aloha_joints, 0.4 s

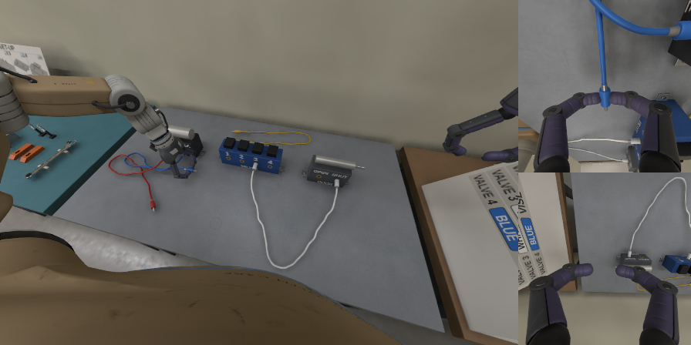R joints 147 30 -131 100 -76 44 58, 380 -297 330, 1 0 -100, 0 100 0, 30, tips 0 -24 130, 0 23 130. L joints 94 55 -116 91 -58 14 -54, 392 356 45, 0 -26 -97, 100 -1 0, 8, tips 0 13 128, 0 -11 129. Torso joints 567. Base. Head 14 54. Camera 88 19 566, 57 14 -81, 25 -97 0
[1.647, 0.952, -2.027, 1.581, -1.010, 0.244, -0.936, 0.06, 0.000, 0.013, 0.128, 0.000, -0.011, 0.129, 2.565, 0.522, -2.278, 1.742, -1.323, 0.771, 1.017, 0.24, 0.000, -0.024, 0.130, 0.000, 0.023, 0.130, 0.567, 0.000, 0.000, 0.000, 0.251, 0.944]

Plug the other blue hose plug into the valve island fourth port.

[1.685, 0.979, -2.060, 1.683, -0.991, 0.212, -0.860, 0.00, 0.000, -0.002, 0.118, 0.000, 0.014, 0.112, 2.569, 0.521, -2.278, 1.741, -1.326, 0.774, 1.015, 0.24, 0.000, -0.024, 0.130, 0.000, 0.023, 0.130, 0.565, 0.000, 0.000, 0.000, 0.250, 0.944]
